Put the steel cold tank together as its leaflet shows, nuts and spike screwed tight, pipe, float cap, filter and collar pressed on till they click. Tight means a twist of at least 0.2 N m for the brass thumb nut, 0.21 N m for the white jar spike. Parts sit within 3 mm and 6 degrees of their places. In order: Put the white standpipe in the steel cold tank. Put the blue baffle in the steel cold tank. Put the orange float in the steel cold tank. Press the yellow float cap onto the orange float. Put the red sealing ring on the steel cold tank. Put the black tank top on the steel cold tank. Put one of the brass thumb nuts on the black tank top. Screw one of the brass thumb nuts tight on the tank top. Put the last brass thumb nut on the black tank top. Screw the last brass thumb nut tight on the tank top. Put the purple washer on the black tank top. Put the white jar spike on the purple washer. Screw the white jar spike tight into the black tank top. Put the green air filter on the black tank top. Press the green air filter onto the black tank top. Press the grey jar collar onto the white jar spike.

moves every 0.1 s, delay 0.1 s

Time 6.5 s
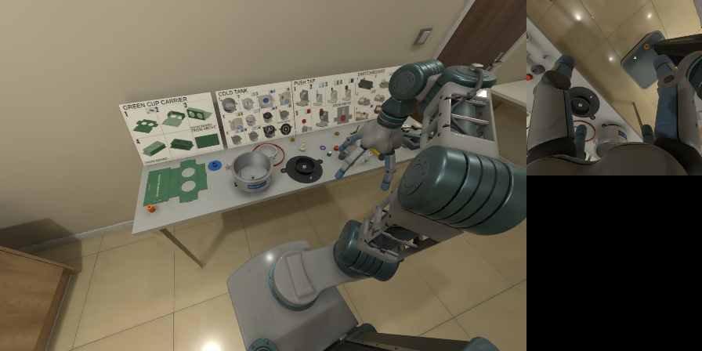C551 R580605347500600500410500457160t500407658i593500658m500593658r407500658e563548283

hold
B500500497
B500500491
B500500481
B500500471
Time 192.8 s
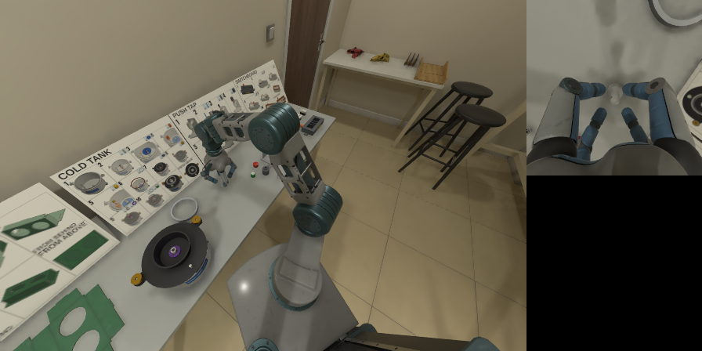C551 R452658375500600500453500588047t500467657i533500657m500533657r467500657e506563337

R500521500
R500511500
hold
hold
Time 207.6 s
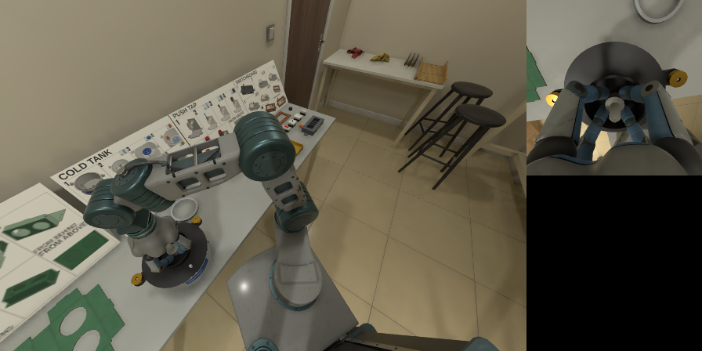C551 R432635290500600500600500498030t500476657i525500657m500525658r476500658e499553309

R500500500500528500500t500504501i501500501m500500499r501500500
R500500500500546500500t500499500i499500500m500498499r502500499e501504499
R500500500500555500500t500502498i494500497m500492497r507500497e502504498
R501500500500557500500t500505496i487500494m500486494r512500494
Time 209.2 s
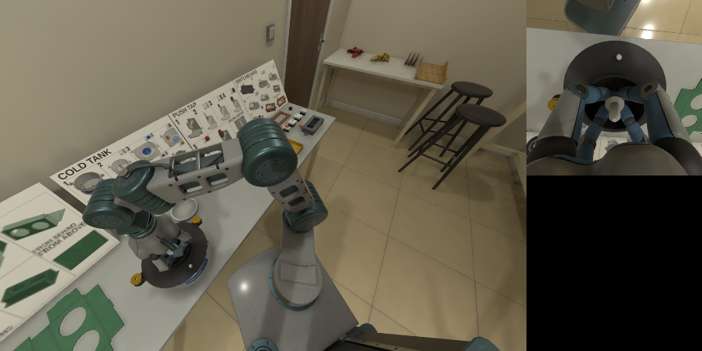C551 R432635290500600501401500483026t500478657i523500657m500523657r478500657e500555308

R499499499499558500500
R498499500500557500500
R498499499500557500500
R498498499500557501500e502504498
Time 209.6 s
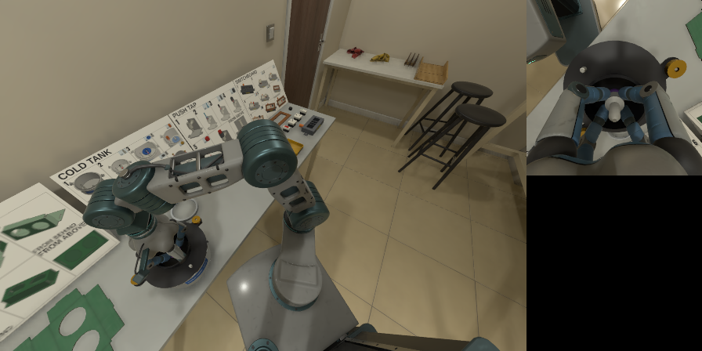C551 R432635290501600501421500561025t500478657i523500657m500523657r478500657e500556308

R498498500500557501500e503504497
R498498500500557501500
R498499500499557501500
R498499500499558501500
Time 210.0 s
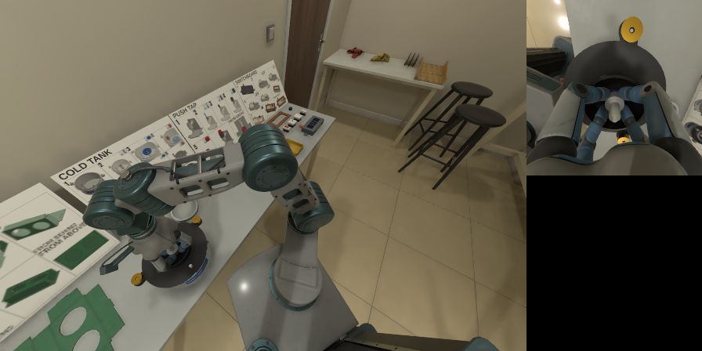C551 R432636290501600500491500600026t500478657i523500657m500523657r478500657e501557307

R499498500500558501500
R499498500500557500500
R499498500500557500500e501505498
R499498500500554500500
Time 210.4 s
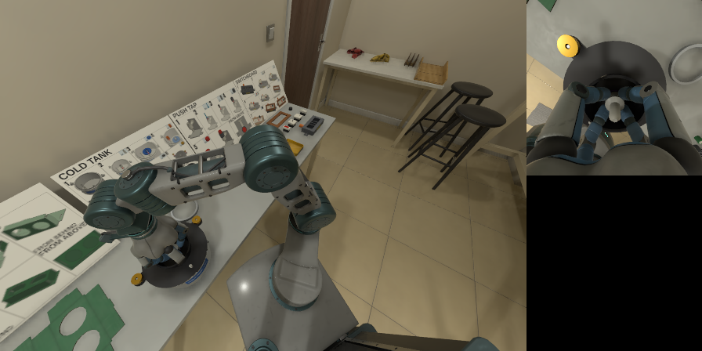C551 R432636290500600500567500574026t500478657i523500657m500523657r478500657e501558306

R499498500500535501500
hold
hold
R499498500500500500500
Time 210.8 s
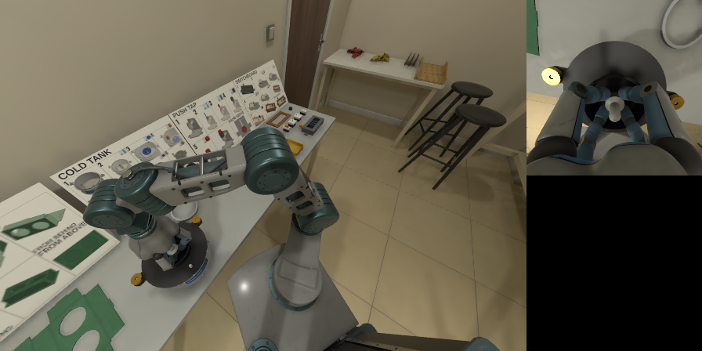C551 R432635290500600500592500540026t500478657i523500657m500523657r478500657e502559306

hold
hold
R499498500500495500500t500504498i493500497m500493497r507500497
R499498500500488500500t500499500i501500500m500499500r501500500
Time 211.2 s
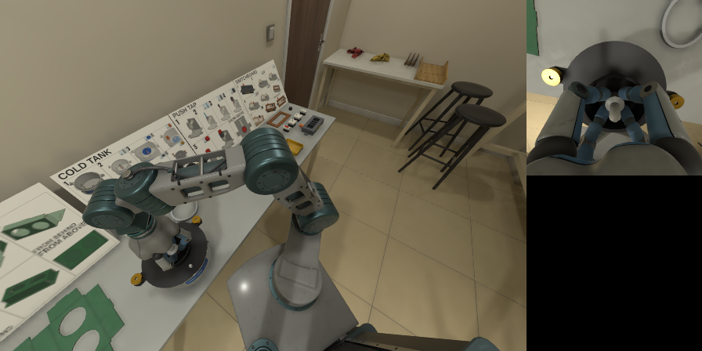C551 R432635290500600500592500540026t500478657i523500657m500523657r478500657e501559306

R499498500500471501500t500498500i502500500m500502500r498500500
R500499500500453501500t500496500i504500500m500504500r496500500
R500500501500443500500
R500500501500442500500i502500500
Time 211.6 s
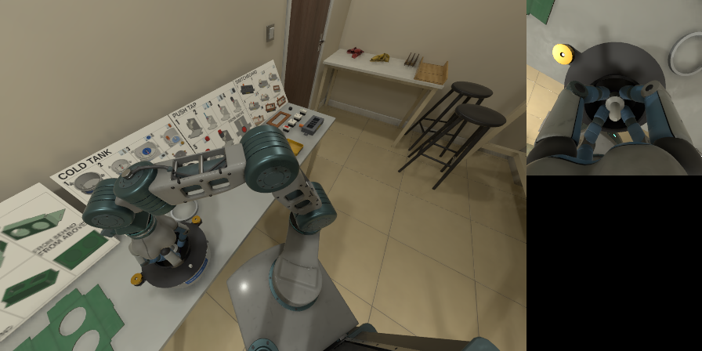C551 R432635290500600500562500579032t500475657i526500657m500527658r475500658e501558306

R500500500500443500500r498500500
R501501499500442500500e499500499
R500501500500442500500t500499501e499501499
R500501500501442500500
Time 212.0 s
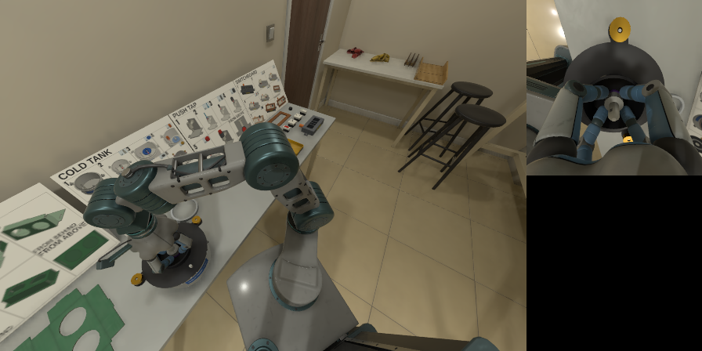C551 R432635290500600500483500599034t500474657i526500657m500527658r473500658e501557307

R500501500501442500500
R500501500500442499500t500499500
R500501499500442499500
R500501500500443500500
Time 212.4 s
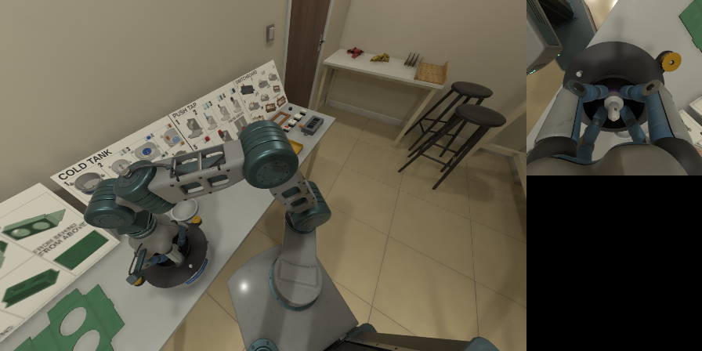C551 R432635290500600500416500554035t500473658i526500657m500527657r473500657e501556307

R500500500500443500500t500499500i502500501r499500500
R500500500501442500500i503500501m500502500
R499500500501442500500i502500501e499501499
R499500500500443500500m500502500
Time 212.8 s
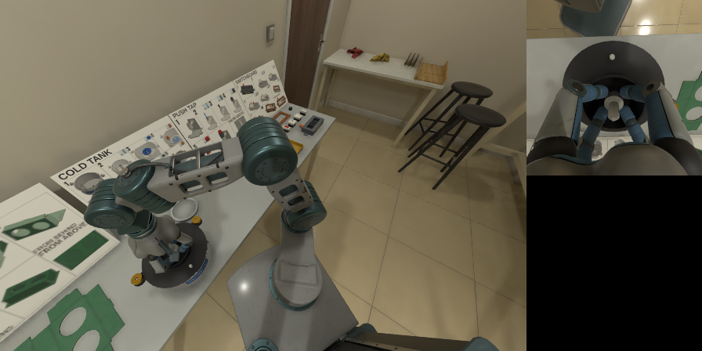C551 R432635290500600500403500474035t500472657i527500657m500526657r473500657e501555308

R500501500500443500500m500503501
R499501500501442500500i501500500
R500501500501442500500
R500500500500442500500r498500501
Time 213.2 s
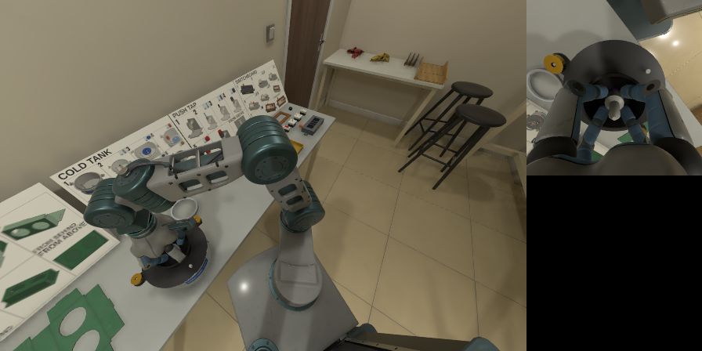C551 R432635290499600500454500411035t500472657i528500658m500527657r474500657e500554308

R500501500500442499500m500503501r497500501
R500500500501443500500
R500501500501443500500r497500501
R500501500500442500500
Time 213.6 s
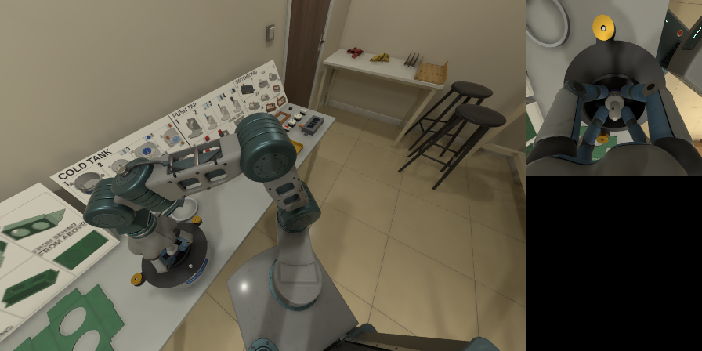C551 R432635290500600500534500406036t500473657i528500658m500528657r473500657e500553309

R500501500500442500500m500502501r497500501e500502499
R500500500500442500500
R500501499501443500500t500498501
R500501499501446500500
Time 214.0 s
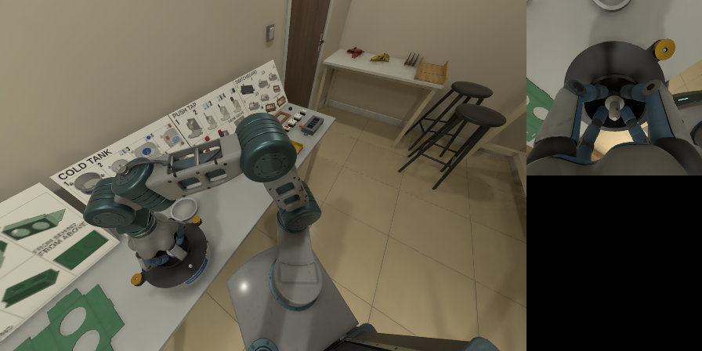C551 R432635290500600500588500453037t500473657i528500657m500529658r472500658e500553309

R500501500500465500500m500501500
R500501500
R500501500500498500500
hold
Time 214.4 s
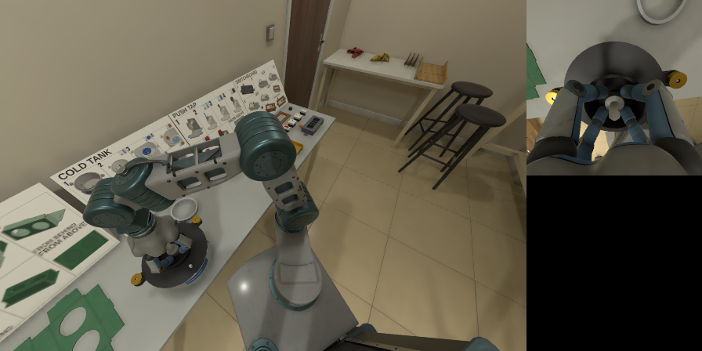C551 R432635290500600500600500503037t500473657i528500657m500529658r472500658e500553309

Rm500499500
Rm500499500r501500500
R500502500
R500503500
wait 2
R500502500501502499500t500505500i495500500m500495500r505500500
R500502500500504499500
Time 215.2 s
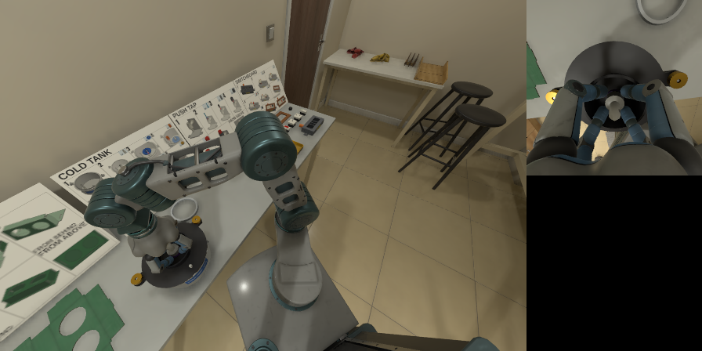C551 R432635290499600500600501503037t500472658i528500657m500528658r472500658e500553309

R500502500500507500500t500505500i495500500m500495500r505500500
R499501501500512500500t500506500i495500500m500494500r505500500
R499500500500529500500t500501499i498500499m500498499r502500499
R499500500500546500500t500504498i493500497m500493497r507500497
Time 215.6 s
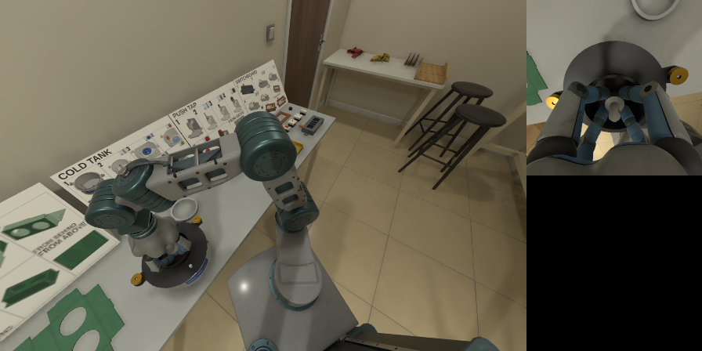C551 R432635290500600500600500492028t500477658i524500658m500524658r477500658e499553309

R500500500500555500500t500507496i488500494m500487493r512500494
R500500500500557500500t500509495i486500493m500484492r514500493
R500499500500558500500t500509496m500485493e501504498
R500499500500558500500m500486494
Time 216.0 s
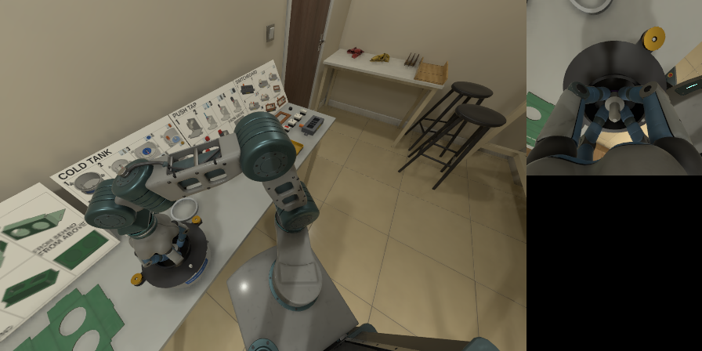C551 R432636290500600500569500428026t500478657i523500657m500523657r478500657e500553309

R500499500500557500500i487500494
R500499500500557500500
R500499500500557500500
R499499500500557500500
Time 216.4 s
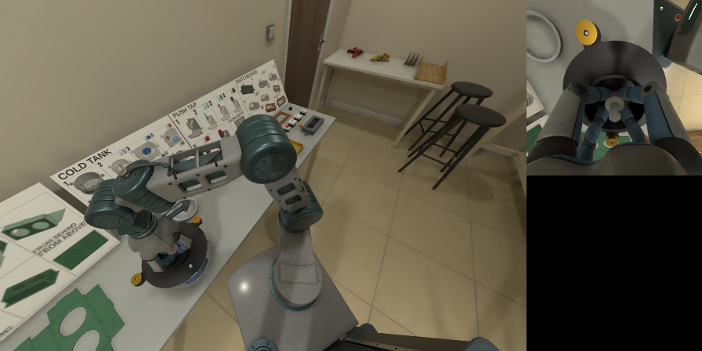C551 R432636290500600500494500400026t500478657i523500657m500523657r478500657e500554308

R499499500500557500500
R499498500500557500500e502504498
R499498500499557500500
R499499499499558501500
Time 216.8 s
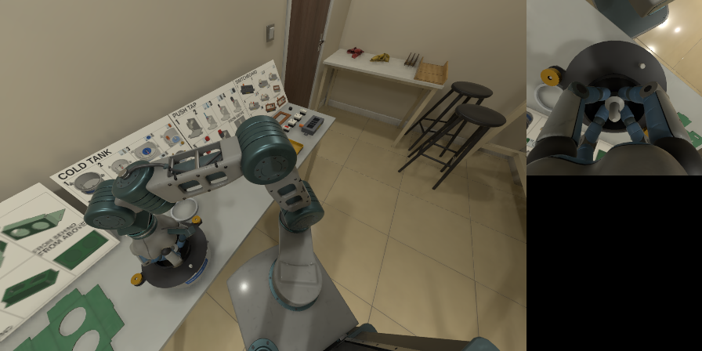C551 R432636290500600500423501437026t500478657i523500657m500523657r478500657e500555308

R499499499500557500500
R499498499500557500500
R499498500500557500500
R499498500500557501500
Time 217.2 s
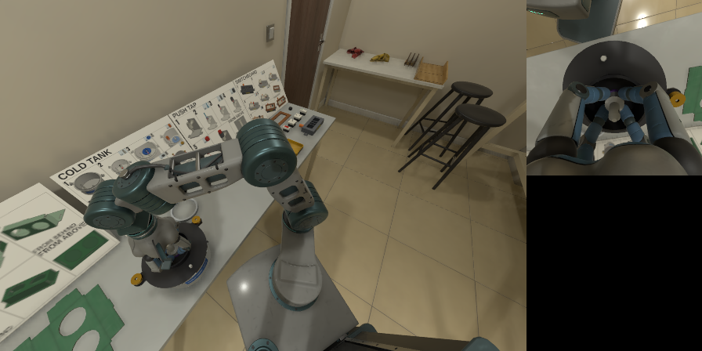C551 R432636290501600500401500514026t500478657i523500657m500523657r478500657e500555308

R499498500500557501500e502504498
R499498500500558501500e502505498
R499498500499558501500e501504498
R499498500499557500500
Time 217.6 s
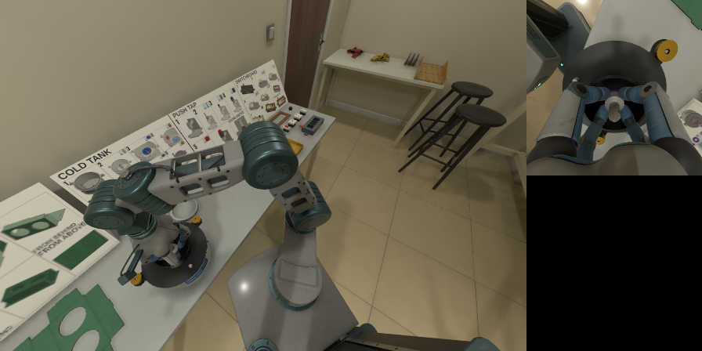C551 R432635290500600501443500582026t500478657i523500657m500523657r478500657e501556307

R499498500500557500500
R499499500500557500500
R499499500500557501500
R499499500500557501500
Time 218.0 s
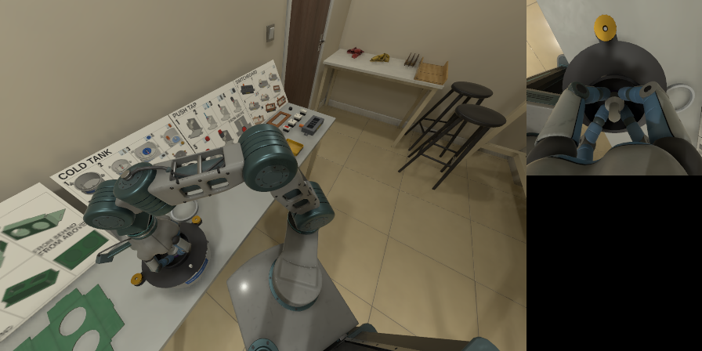C551 R432636290501600500512500599026t500478657i523500657m500523657r478500657e501558307

R499499500500558500500
R499498500500554500500e502505497
R499498500500534500500
R500499500500513501500
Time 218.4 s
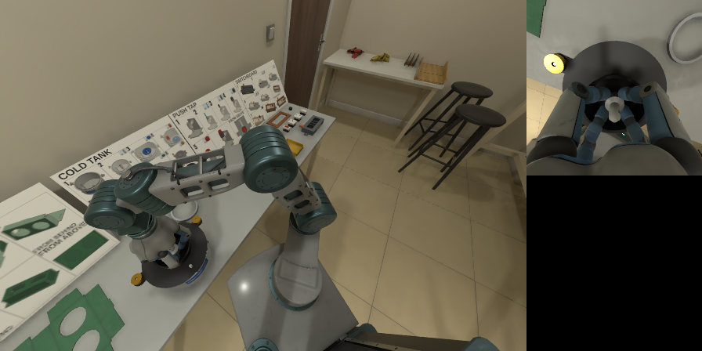C551 R432636290500600500586500551026t500478657i523500657m500523658r478500657e501559306

hold
hold
R499498500500496500500t500506498i490500496m500489495r510500496
R499498500500490500500t500502500i497500499m500496499r503500499
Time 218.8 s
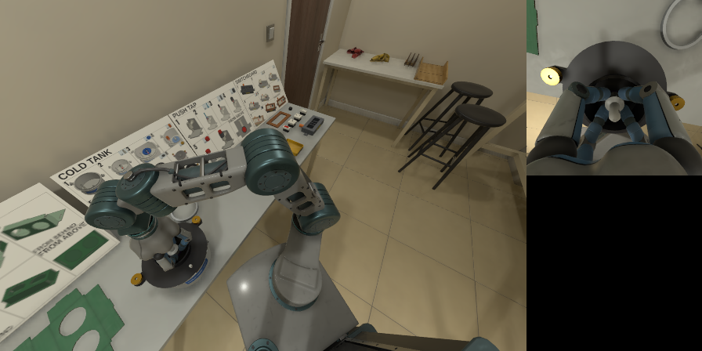C551 R432636290500600500591500541026t500478657i523500657m500523658r478500657e502559305

R499498500500473500500t500499500i501500500m500501500r499500500
R500499500500457500500t500497500i503500500m500503500r497500500
R500499501500448500500t500496499i504500499m500504499r497500499
R500500501500446500500i503500500
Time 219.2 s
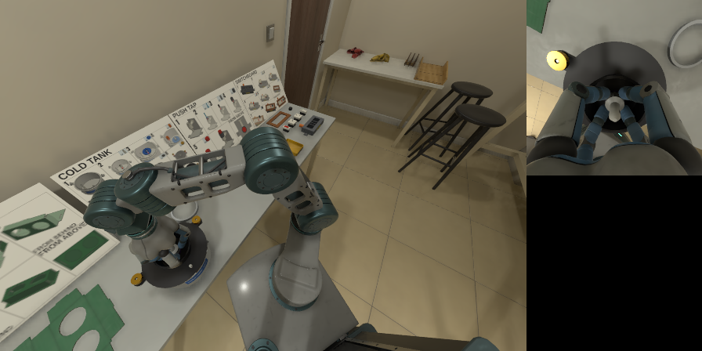C551 R432636290500600500571500570029t500477657i524500657m500525658r476500658e501558306

R500500500500447500500r498500500
R500501500500447500500t500498501
R500501500500447500500i502500501m500502501
R500501500500447500500i503500501e499501499
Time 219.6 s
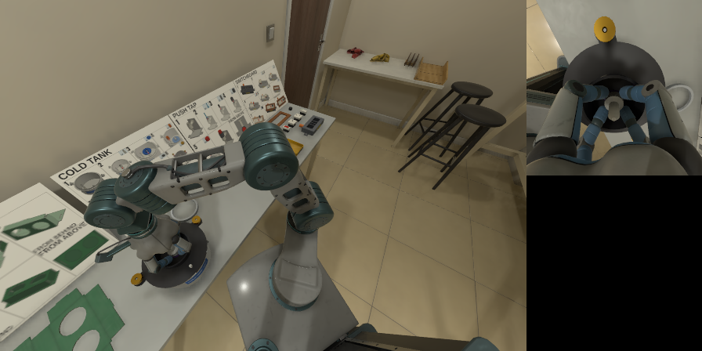C551 R432635290500600500502500600033t500474657i525500657m500526657r473500657e501557307

R500501500501447500500i503500501m500503501
R500501500501447500500t500499500i504500501
R500501500500446499500i502500500
R500502499500446499500m500502501
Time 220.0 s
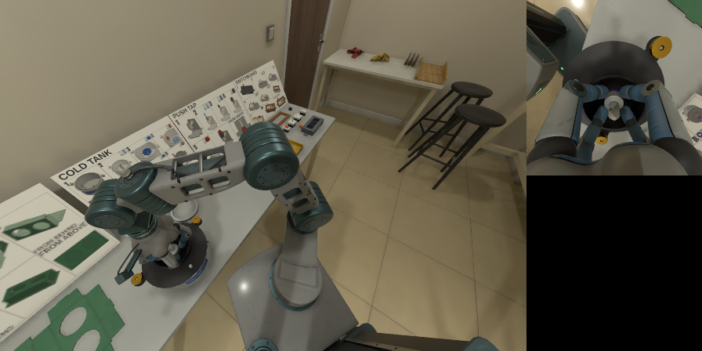C551 R432636290499600500433499574034t500473657i527500657m500527657r474500657e501556307

R500502499500447499500r499500500
R500502500500447500500
R500501500500446500500
R500501500501446500500i501500501
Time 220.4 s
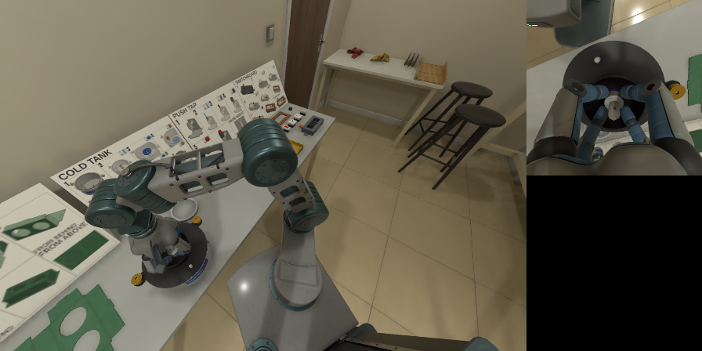C551 R432636290499600499400499507034t500473657i527500657m500527657r474500657e501555308

R499501500501446499500m500501501r498500501e498502499
R500501500501450499500
R500501500500468500500m500502500
R499501500500487500500m500501500
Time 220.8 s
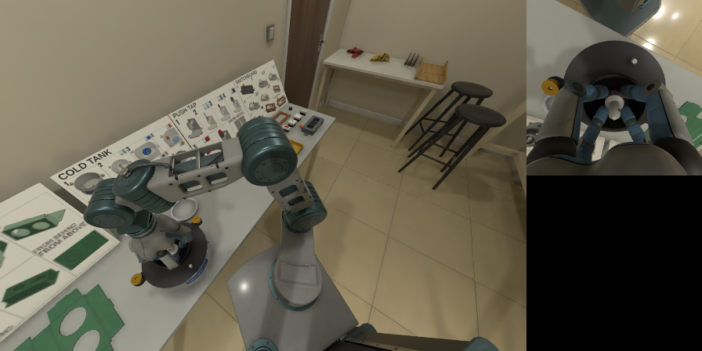C551 R432635290500600500418500443035t500473657i528500657m500527657r474500657e500555308

hold
R500501500
hold
R500501501500502500500t500504500i495500500m500496500r504500500
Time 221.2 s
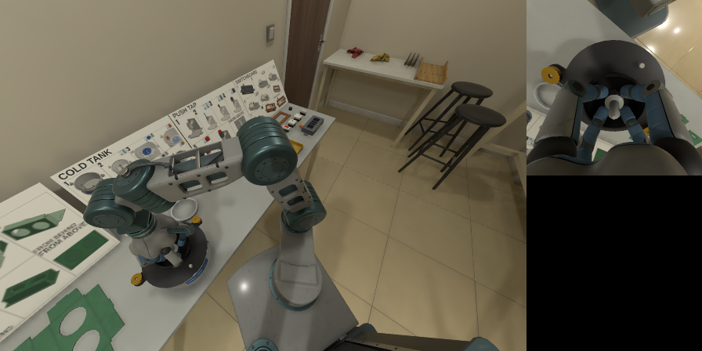C551 R432635290500600500431500428035t500473657i527500657m500527657r473500657e500555308

R500501501500504500500
R500501500500506499500t500505500i495500500m500495500r504500500
R500501500500508499500t500505500i499500500m500495500r504500500
R500500500500519500500t500499500m500501500r505500500
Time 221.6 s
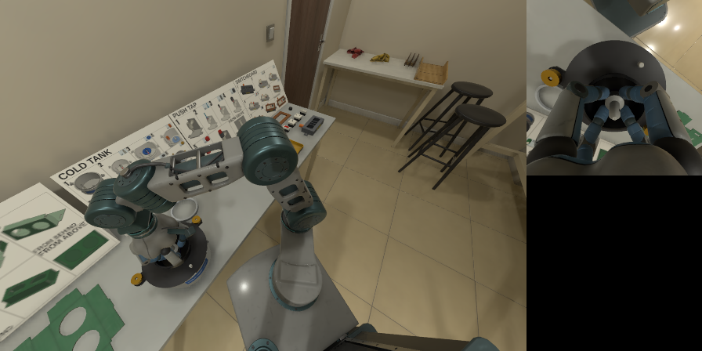C551 R432635290500600500427500431029t500476657i524500658m500524657r476500657e500555308

R500500500500537500500t500503498i494500497m500495498r504500498
R500501499500550500500t500508496i486500494m500488494r511500495
R499500499500554500500t500513494i479500490m500480490r518500490
R499499500500555500500t500513494r519500490
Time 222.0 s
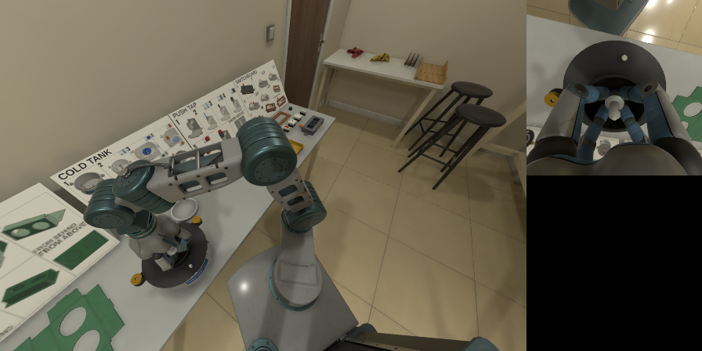C551 R432636290500600500404500472027t500477657i523500657m500523657r478500657e500555308

R499499500500555501500e502504498
R499499500500555501500r518500491e503504498
R499499500500555501500e502503498
R499499500499555500500e501502499
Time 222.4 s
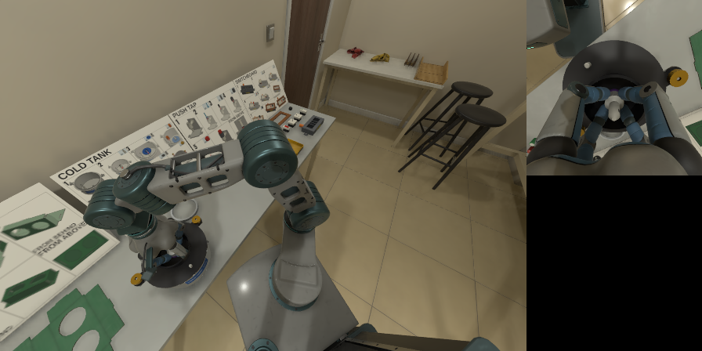C551 R432635290500600500412500548025t500478657i522500657m500522657r478500657e500556307

R499499500499556500500
R499499500500556500500
R499499500500555501500
R499499500500543501500
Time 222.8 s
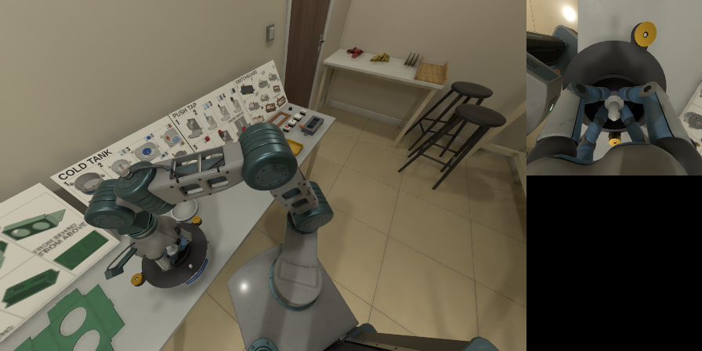C551 R432636290501600500474500597025t500478657i522500657m500522657r478500657e501557307

R499499500500522501500
R499499500500507500500
hold
hold
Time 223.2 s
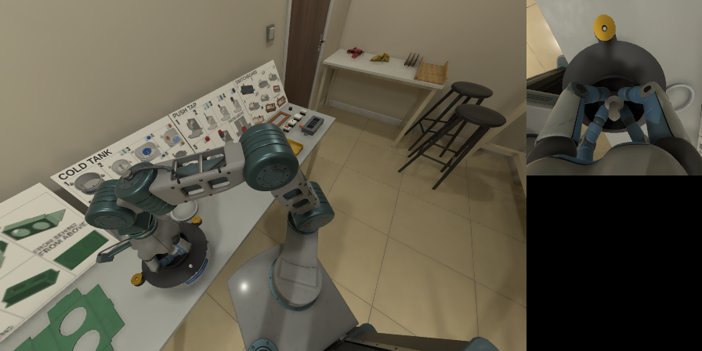C551 R432636290500600500513500599025t500478657i522500657m500522657r478500657e501557307

R499498500500513500500
R499498500500525500500
R499498500500520500500
R499498500500509501500
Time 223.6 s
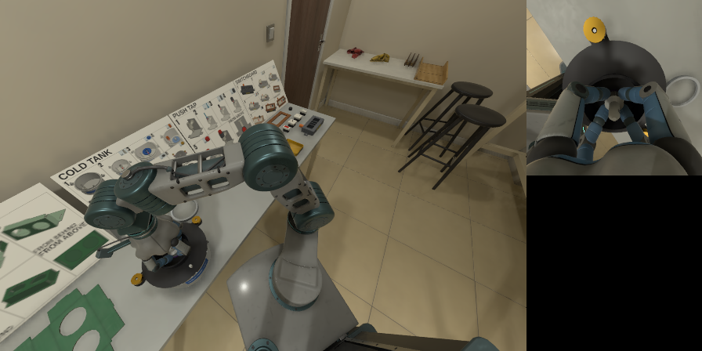C551 R432636290501600500529500596025t500478657i522500657m500522657r478500657e501557307

hold
hold
R499485500t500509496i486500493m500486493r514500493
R500471501t500503499i495500498m500495498r505500498
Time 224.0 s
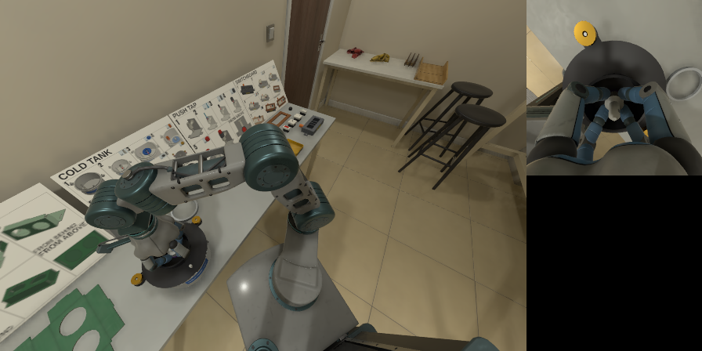C551 R432636290500600500535500594025t500478657i522500657m500522657r478500657e501557307

R503453505t500499500i501500500m500501500r499500500
R509448512t500491501i510500501m500509501r491500501
R514459526t500490502i512500502m500512502r488500502
R520473539t500493501m500509501r491500501
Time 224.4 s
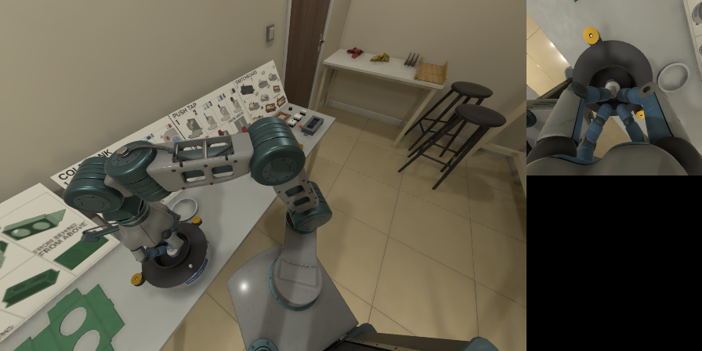C551 R434620292499600500537501593025t500477656i522500656m500521656r479500656e504554309

R525488547500501499500
R527501549
R527510549500501499500t500499500i501500500
R526515549
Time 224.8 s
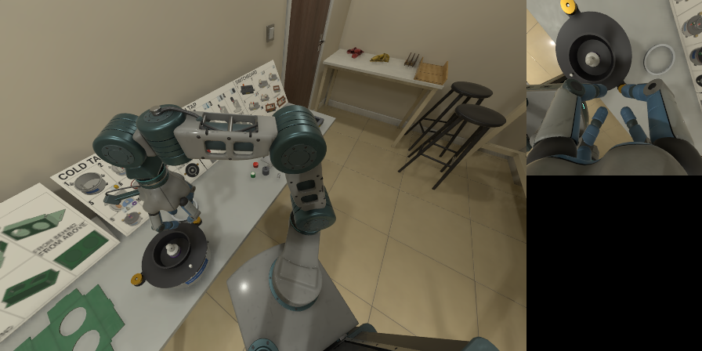C551 R443614310499600500537501593041t500470657i529500657m500530657r470500657e515552313

R526518549500502500500
R526519549
R527518549501502500500
R527518549
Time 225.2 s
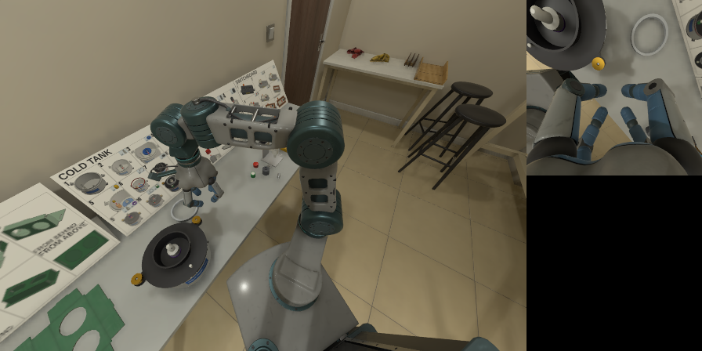C551 R454621331500600499539501592041t500470657i530500657m500530657r470500657e524551315

R528518548
R528519548501501500500
R528519546501502500500
R527518545
